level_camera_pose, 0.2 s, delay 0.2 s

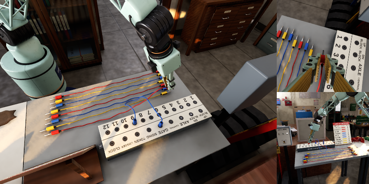R 175 538 474, 35 93 14, 48 -5 -87, 13. Base. Camera 700, 4 79 62, 100 -5 0
R544634369535593514548495413013 B500500500

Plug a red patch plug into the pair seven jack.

R545627364508600499553495415000
